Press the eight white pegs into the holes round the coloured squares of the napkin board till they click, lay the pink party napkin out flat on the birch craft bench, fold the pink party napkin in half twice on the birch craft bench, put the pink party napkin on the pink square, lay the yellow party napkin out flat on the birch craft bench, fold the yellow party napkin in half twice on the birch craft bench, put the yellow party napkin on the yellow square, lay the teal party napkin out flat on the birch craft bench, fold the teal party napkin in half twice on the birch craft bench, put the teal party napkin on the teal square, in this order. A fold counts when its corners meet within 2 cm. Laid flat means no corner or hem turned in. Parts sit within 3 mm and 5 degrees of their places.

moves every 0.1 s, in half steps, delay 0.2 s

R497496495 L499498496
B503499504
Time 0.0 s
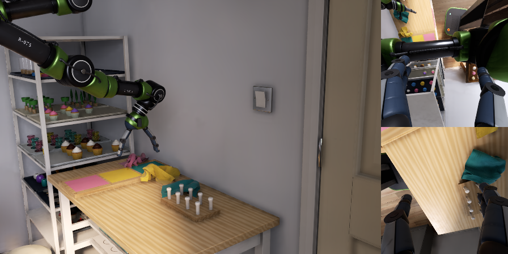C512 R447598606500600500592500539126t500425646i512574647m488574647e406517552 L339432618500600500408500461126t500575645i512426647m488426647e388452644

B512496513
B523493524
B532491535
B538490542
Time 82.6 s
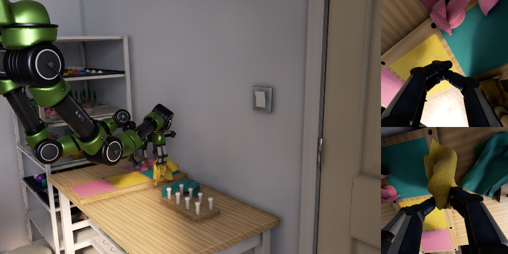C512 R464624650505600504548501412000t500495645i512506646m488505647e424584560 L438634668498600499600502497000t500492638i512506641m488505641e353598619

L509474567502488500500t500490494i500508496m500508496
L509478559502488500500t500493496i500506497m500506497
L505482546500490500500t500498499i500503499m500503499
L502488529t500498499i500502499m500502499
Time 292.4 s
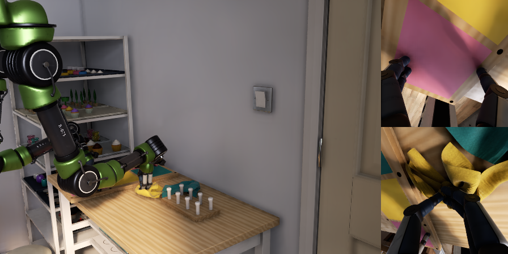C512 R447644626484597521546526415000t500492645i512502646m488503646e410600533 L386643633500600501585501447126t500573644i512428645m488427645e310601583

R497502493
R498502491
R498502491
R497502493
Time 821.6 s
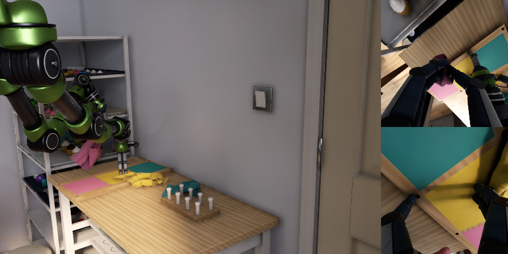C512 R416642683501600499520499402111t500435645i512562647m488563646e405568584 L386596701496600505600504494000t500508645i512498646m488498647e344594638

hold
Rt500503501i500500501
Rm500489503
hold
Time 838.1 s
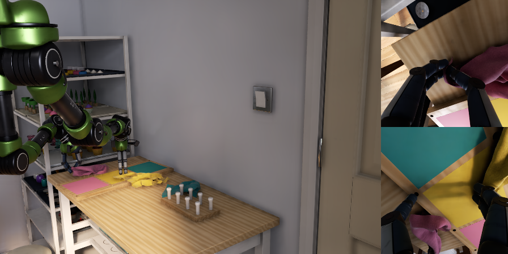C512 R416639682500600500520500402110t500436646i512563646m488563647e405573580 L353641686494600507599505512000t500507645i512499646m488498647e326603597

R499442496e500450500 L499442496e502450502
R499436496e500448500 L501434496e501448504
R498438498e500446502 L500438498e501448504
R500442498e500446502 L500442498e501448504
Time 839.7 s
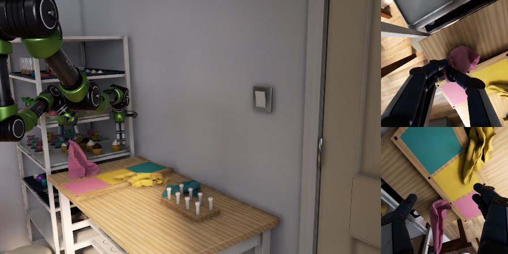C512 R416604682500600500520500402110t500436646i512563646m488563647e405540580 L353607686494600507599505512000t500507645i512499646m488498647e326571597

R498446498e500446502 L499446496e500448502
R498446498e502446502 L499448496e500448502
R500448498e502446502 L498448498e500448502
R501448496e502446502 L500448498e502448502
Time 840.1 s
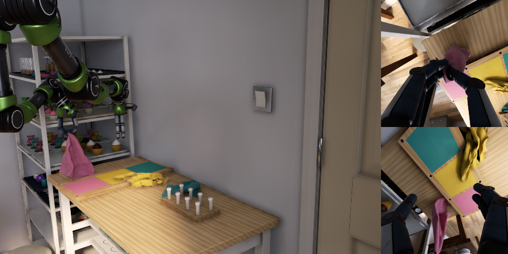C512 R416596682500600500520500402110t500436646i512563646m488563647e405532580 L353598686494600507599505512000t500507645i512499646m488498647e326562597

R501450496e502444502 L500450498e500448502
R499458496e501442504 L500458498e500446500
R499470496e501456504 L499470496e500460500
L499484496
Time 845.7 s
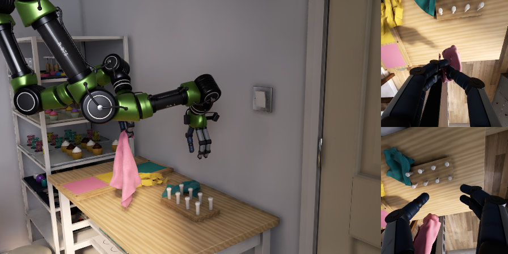C512 R504590568500600501548501412060t500461645i512538646m488538646e430540525 L445573571503600505543503410000t500506644i512499646m488497647e354545596

hold
hold
hold
hold
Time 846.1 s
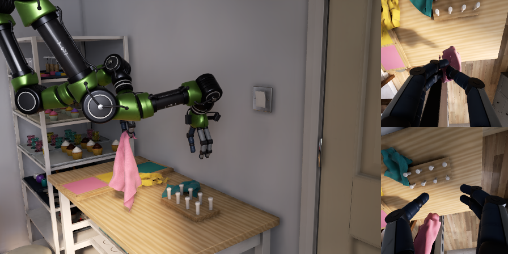C512 R505590567500600500548500412060t500461645i512538646m488538646e431540524 L446573570504600504542502409000t500506644i512499646m488497647e355544595

hold
L494496501
R495498503 L492494500
hold
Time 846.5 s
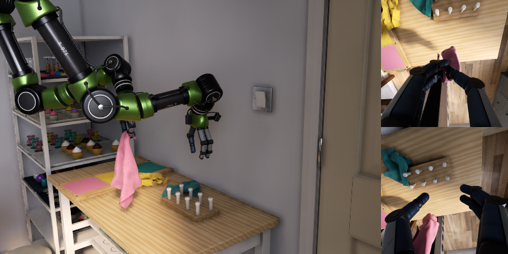C512 R505590567500600500548500412060t500461645i512538646m488538646e431540524 L446573570504600504542502409000t500506644i512499646m488497647e355544595

hold
hold
hold
hold
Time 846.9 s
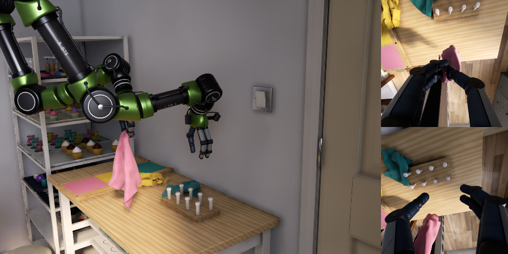C512 R505590568500600500548500412060t500461645i512538646m488538646e431540524 L445572570504600504542502409000t500506644i512499646m488497647e355544595

hold
hold
hold
hold
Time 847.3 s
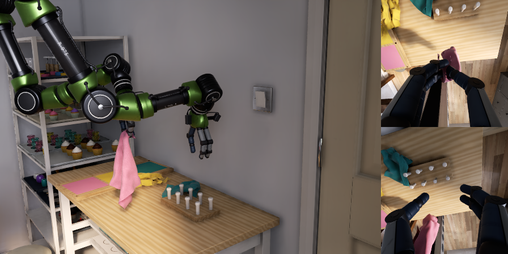C512 R505590568500600500548500412060t500461645i512538646m488538646e431540524 L445572570504600504542502409000t500506644i512499646m488497647e355544595

hold
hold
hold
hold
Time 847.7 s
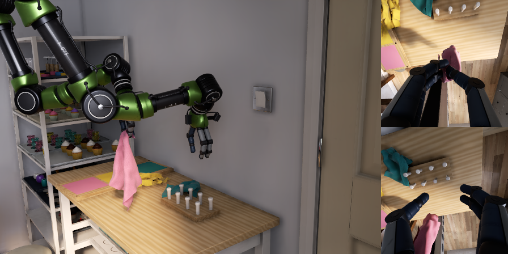C512 R505590568500600500548500412060t500461645i512538646m488538646e431540524 L445572570504600504542502409000t500506644i512499646m488497647e355544595

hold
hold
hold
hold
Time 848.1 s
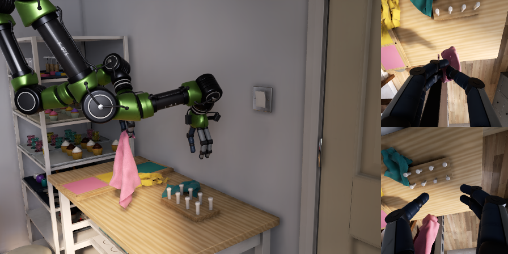C512 R505590568500600500548500412060t500461645i512538646m488538646e431540524 L445572570504600504542502409000t500506644i512499646m488497647e355544595

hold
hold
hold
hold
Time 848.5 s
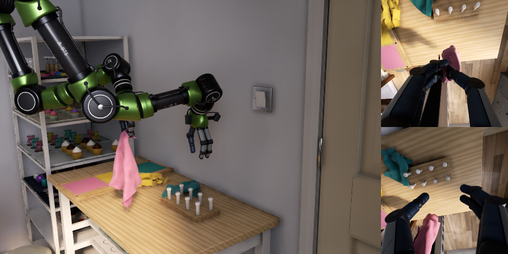C512 R505590568500600500548500412060t500461645i512538646m488538646e431540524 L445572570504600504542502409000t500506644i512499646m488497647e355544595

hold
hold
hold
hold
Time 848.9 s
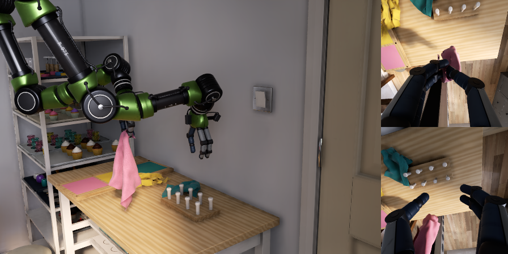C512 R505590568500600500548500412060t500461645i512538646m488538646e431540524 L445572570504600504542502409000t500506644i512499646m488497647e355544595

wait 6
L498514502
L499532504500500502500
L503554507500498502500
L504568509498498502500
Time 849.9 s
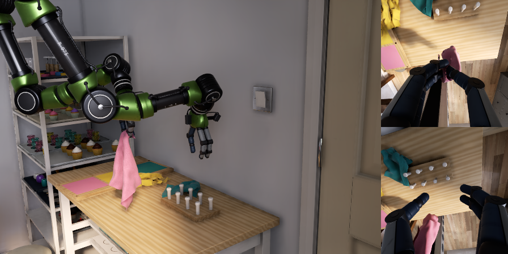C512 R505590568500600500548500412060t500461645i512538646m488538646e431540524 L445573570504600504542502409000t500506644i512499646m488497647e355544595

L502578511498496502500
L500580510
L495580515498496502500
L488576520498494500500
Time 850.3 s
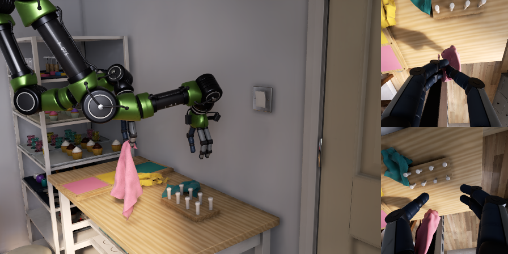C512 R505590568500600500548500412060t500461645i512538646m488538646e431540524 L446583571502600504543502410000t500506644i512499646m488497647e353545596

L480574531498492500500
L475572536498490500500
L470570539498490502500
L469564541498490500500
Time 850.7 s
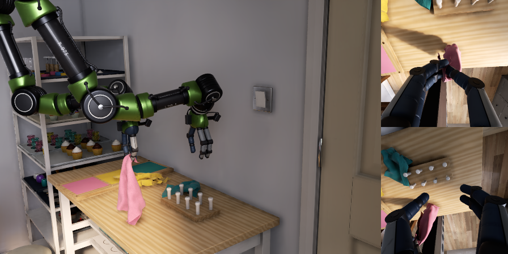C512 R505590568500600500548500412060t500461645i512538646m488538646e431540524 L445597574501600502546502411000t500506644i512499646m488497647e350546597

L468564540498490500500
L469562541498490500500
L468562540498490502500
L468560540500490502500
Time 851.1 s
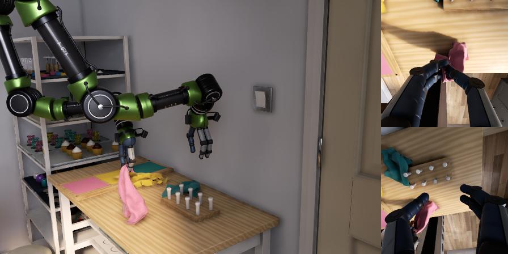C512 R505590568500600500548500412060t500461645i512538646m488538646e431540524 L441608581501600501551501414000t500506644i512499646m488497647e345547599

L463560544500490500500
L462560548500490500500
L459556551500488500500
L457552553500486500500
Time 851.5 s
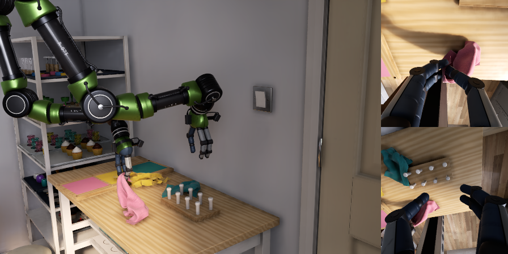C512 R505590568500600500548500412060t500461645i512538646m488538646e431540524 L435619588499600500556501417000t500506644i512499646m488497647e340548600

L457550553500486500500
L459550553500486498500
R498498500 L459552555500488498500
L459550555502488498500
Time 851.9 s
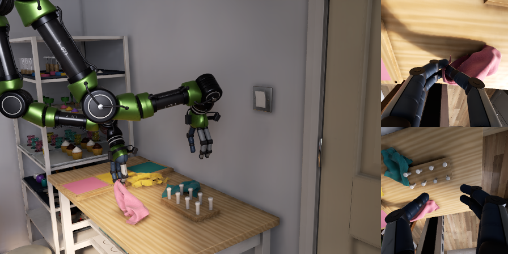C512 R505590568500600500548500412060t500461645i512538646m488538646e431540524 L429628596499600500562500422000t500506644i512499646m488497647e335548601

L457550555502488500500
L459548553502486500500
L464540546500488500500
L473532535500490500500
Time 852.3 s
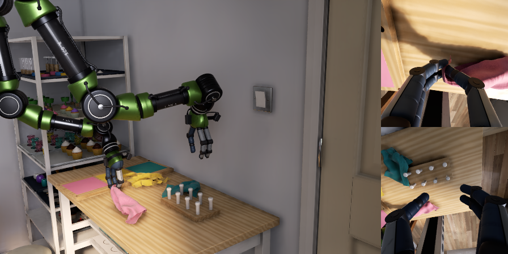C512 R505590568500600500548500412060t500461645i512538646m488538646e431540524 L422637605500600500568500427000t500506644i512499646m488497647e332549601

L482518521
hold
L495502503
hold
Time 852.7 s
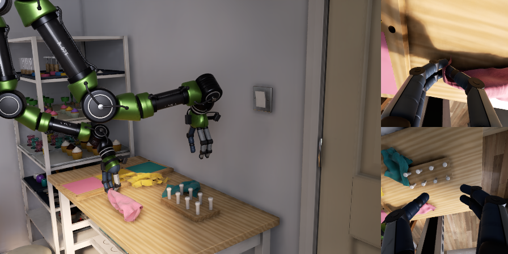C512 R505590568500600500548500412060t500461645i512538646m488538646e431540524 L417643612500600500572500431000t500506644i512499646m488498647e331549601

L498500500
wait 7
Lt500474483i500521487m500522486
Lt500496495i500499497m500500496
Lt500523501i500475500m500480499
Lt500532502i500469501m500467500
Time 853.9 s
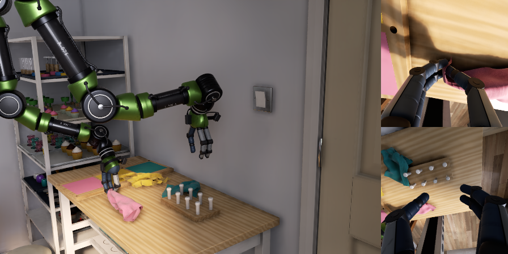C512 R505590568500600500548500412060t500461645i512538646m488538646e431540524 L417643612500600500572500431000t500506644i512498646m488498647e331549601

Lt500536503i500468501m500465501
Lt500519500i500479500m500477500
Lt500507500i500490500m500491500
Lm500498500
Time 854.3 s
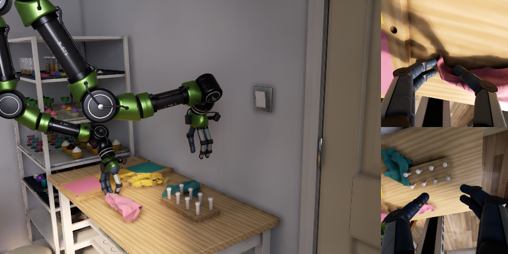C512 R505590568500600500548500412060t500461645i512538646m488538646e431540524 L417643612500600500572500431044t500533646i512472647m488471647e331549601

Lt500499500i500499500
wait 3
L498488502
L499470504500498500500
L500446508500496500500
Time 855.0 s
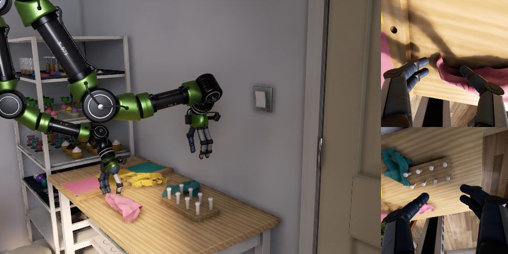C512 R505590568500600500548500412060t500461645i512538646m488538646e431540524 L417643612500600500572500431060t500539645i512462647m488462647e331549601

L502426513500494500500
L504414521500492498500
L504410531500490500500
L507410538500490500500
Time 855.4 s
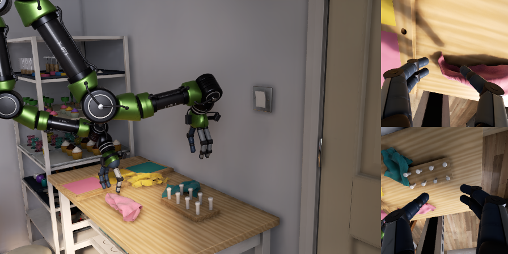C512 R505590568500600500548500412060t500461645i512538646m488538646e431540524 L417636614500600500574500432060t500539645i512462647m488462647e328549600

L508410544500490500500
L509412547500490500500
L509414549502490500500
L508422544502490500500
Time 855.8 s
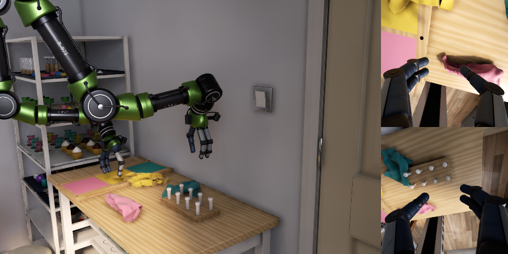C512 R505590568500600500548500412060t500461645i512538646m488538646e431540524 L418621619500600500577500437060t500539645i512462647m488462647e326549599

L507436538500492500500
L503454525500494500500
hold
hold
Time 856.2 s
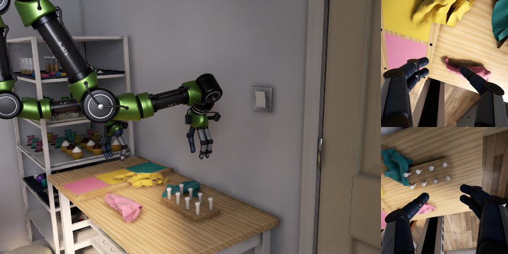C512 R505590568500600500548500412060t500461645i512538646m488538646e431540524 L420608627500600500581500441060t500539645i512462647m488462647e327549600

hold
L500498500
hold
R495498503t500496500i500504500m500504500 L500496502t500504500i500496500m500496500
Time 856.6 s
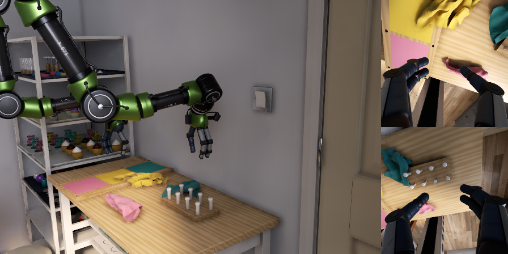C512 R505590568500600500548500412060t500461645i512538646m488538646e431540524 L420605629500600500582500442060t500539645i512462647m488462647e328549600

R484490517t500495500i500505500m500505500 L501484516500498500500t500513500i500487500m500488500
R471482535 L504466533500494500500t500521500i500479500m500480500
R453470554500502500500 L508446553500492500500t500524500i500476500m500476500
R440460568500504500500 L511432567500490500500
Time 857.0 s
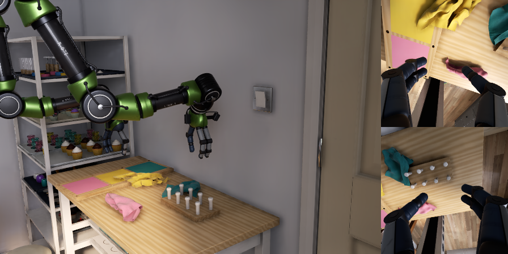C512 R504589569500600500548500412067t500457646i512541646m488541647e431540525 L421603630500600500582500443074t500546646i512455647m488455647e329549601

R434454577502506500500 L513424576500488502500
R431452582502506500500 L515420580500486500500
R431450582502506500500 L515420578500486500500
R431450582 L515422578500488500500
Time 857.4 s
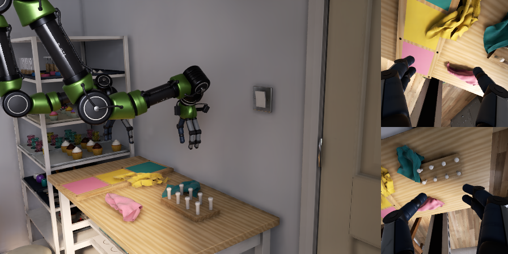C512 R494583580500600500546500411069t500456645i512543646m488542646e426541527 L423592641500600500585500448114t500566646i512435647m488435647e334548604

R433450581500504500500 L517424577500488502500
R435454583500506500500 L519428577500488502500
R434458585500508500500 L524440574502486500500
R430464584502510500500 L527454571502486500500
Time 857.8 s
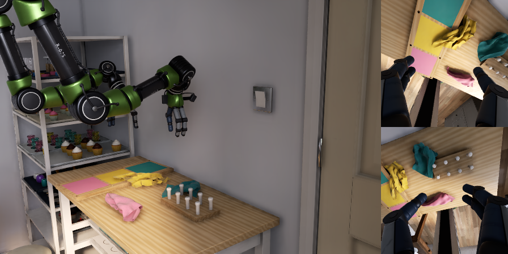C512 R483575594500600500543500410069t500456645i512543646m488542646e422542531 L426580655500600499589500454115t500567646i512435647m488435647e343547611

R428468584502510500500 L531464569502486500500
R429470582502510500500 L533470570500488500500
R429470582500510500500 L535470568500488500500
R429472582500510500500 L536472566500488500500
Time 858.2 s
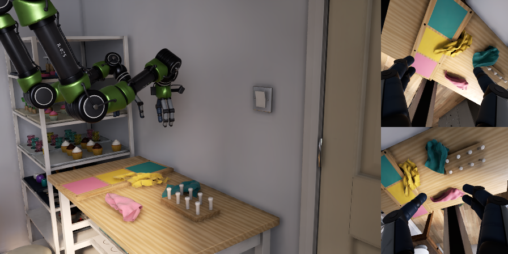C512 R472569609500600500538500408069t500456645i512543646m488542646e419542535 L431572667499600500592500462115t500567646i512435647m488435647e351543620

R426472583502510500500 L538472567502486500500
R427474581502510500500 L536472564502486498500
R435476569502508500500 L530476555500488498500
R449480553500506500500 L522482541500492498500
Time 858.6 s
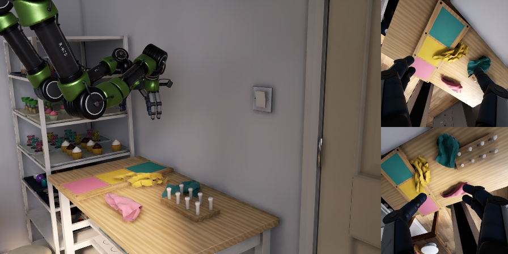C512 R460564623500600500533500406069t500456645i512543646m488542646e417541541 L437568679499600499595501469115t500567646i512435647m488435647e359538628

R467486530 L513488525
R483494513 L506492509502498500500
R493496503502502500500
R498498498
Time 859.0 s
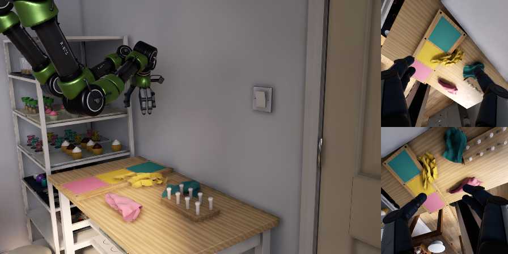C512 R452562632500600499530499404069t500456645i512543646m488542646e415539547 L441565686500600499596500473115t500567646i512435647m488435647e363534634

hold
hold
hold
hold
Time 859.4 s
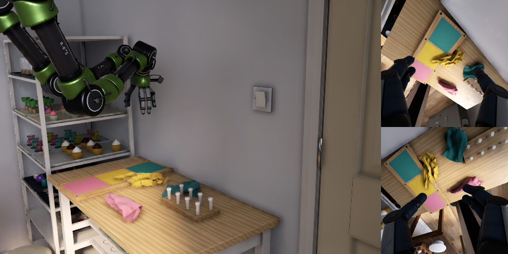C512 R452561632500600500529500404069t500456645i512543646m488542646e415539547 L441565686499600500596501473115t500567646i512435647m488435647e364534634

R501500496 L499498496
hold
hold
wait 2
R498500498 L498502498
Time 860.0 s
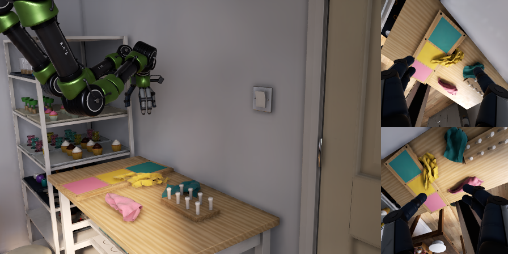C512 R452562632500600500529500404069t500456645i512543646m488542646e415539546 L441565686499600500596501473115t500567646i512435647m488435647e364534634

R498508498e502506502 L498508498e502506502
R498518498e502518502 L498520498e502518502
R498532498e504532503 L498532498e504532503
R498544498e502544502 L500544498e502544502
R498556498e502550500 L500554498e502550500
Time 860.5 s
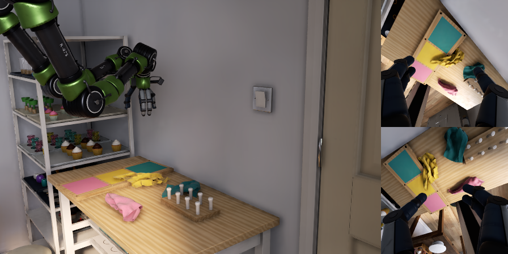C512 R452564632500600500529500404069t500456645i512543646m488542646e415540546 L441567686499600500596501473115t500567646i512435647m488435647e364535634

R498562498e500554500 L500562498e500552500
R498560498e500554500 L499558496e500552500
R499556496e502552500 L499554496e502552500
R499552496e502552502 L498552498e502552502
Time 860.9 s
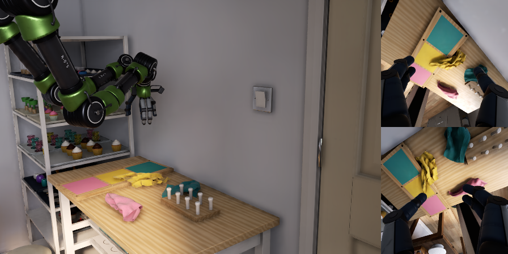C512 R452573632500600500529500404069t500456645i512543646m488542646e414548546 L441577686499600500596501473115t500567646i512435647m488435647e363543634

R500552498e504552503 L498552498e502552502
R500554498e504552503 L498554498e502552502
R500552498e504552503 L498550498e502552502
R498552498e502552502 L498552498e502552502
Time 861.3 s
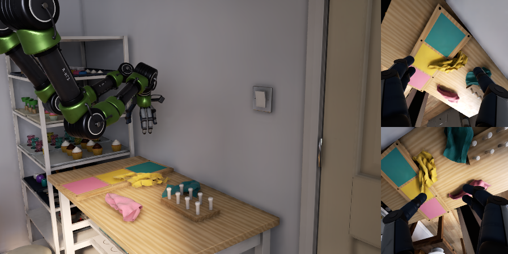C512 R452583632500600500529500404069t500456645i512543646m488542646e414558546 L441586686499600500596501473115t500567646i512435647m488435647e363552634

R498550498e502552502 L498550498e504552503
R498552498e502552502 L498552498e502552502
R498552498e502552502 L500552498e502552502
R498552498e502552502 L500552498e502552502
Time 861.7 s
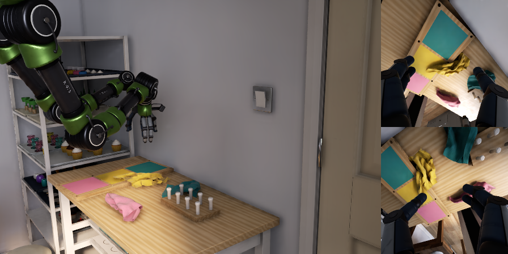C512 R452592632500600500529500404069t500456645i512543646m488542646e414567546 L441595686499600500596501473115t500567646i512435647m488435647e363561634

R498552498e502552502 L500552498e502552502
R498552498e502552502 L498550498e502552502
R498552498e502552502 L498550498e502552502
R498550498e502552502 L498550498e502552502
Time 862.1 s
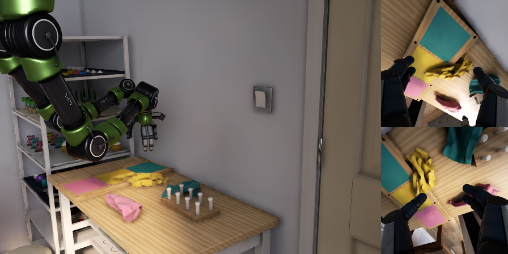C512 R452601632500600500529500404069t500456645i512543646m488542646e414576546 L441604686499600500596501473115t500567646i512435647m488435647e363570634

R498550498e504552503 L498550498e502552502
R500550498e504552503 L498550498e502552502
R500548498e504552503 L500546498e504552503
R500540498e505550505 L500540498e505550505
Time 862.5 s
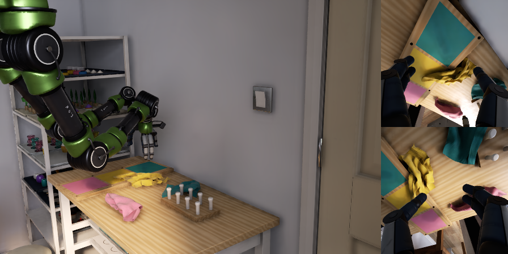C512 R452609632500600500529500404069t500456645i512543646m488542646e414585546 L441613686499600500596501473115t500567646i512435647m488435647e363579634

R498528498e503538505 L500528498e504538503
R498514498
L498504498
hold
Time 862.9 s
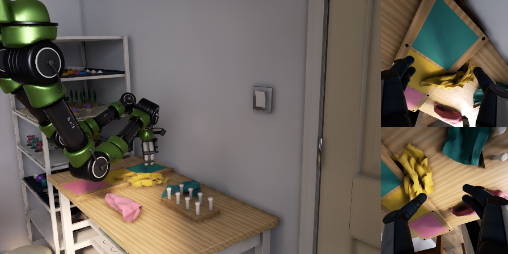C512 R452616632500600500529500404069t500456645i512543646m488542646e415593546 L441619686499600500596501473115t500567646i512435647m488435647e364588634

hold
R489502504t500502500i500498500m500498500 L506506499500494500500t500498500i500501500m500501500
R479504514500502500500t500509499i500493500m500493500 L514512501500486500500t500490502i500507501m500507501
R467506524t500504500i500497500m500497500 L524518503500478500500t500496501i500502500m500503500
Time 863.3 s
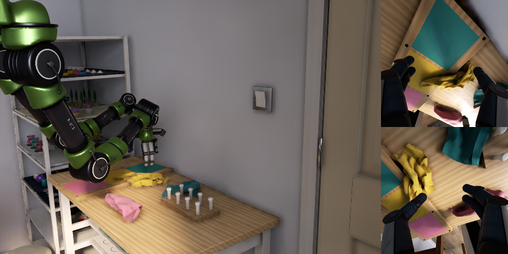C512 R452616632500600500529500404069t500456645i512543646m488542646e415594547 L441620686499600500596501473115t500567646i512435647m488435647e364589634

R459506533500504500500t500512498i500490499m500491499 L530524504500472498500t500488502i500509502m500509502
R454506536500504500500t500497500i500502500m500502500 L534528505500468498500t500504499i500498499m500497499
R452506537500506500500 L534530503500466498500
R450506535t500493501 L534528503500466498500t500508498
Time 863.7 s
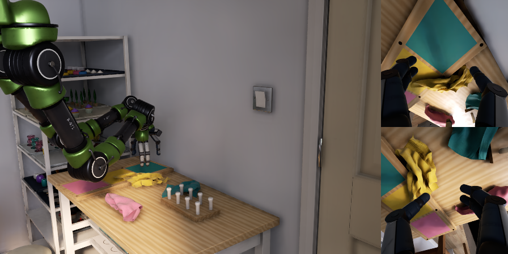C512 R446617636500600500527500404054t500465645i512536646m488536646e413594548 L445623687500600499599500486100t500558647i512440648m488441648e365588634

R450506535502506500500 L534528505502466498500
R450508535 L532528504502466500500m500499500
R450510537500506500500 L528530503502468500500i500499500
R447510540500506500500 L524532501500474498500
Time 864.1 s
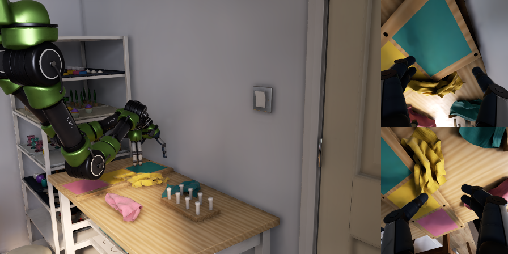C512 R438619642500600500524500403064t500459645i512540646m488540646e410593551 L451628688500600499600500506111t500565645i512437647m488436647e367588633

R447512542500506500500 L520536502500484498500
R455512534 L514534501
R469508520 L508524500502496500500
R486504507502502500500
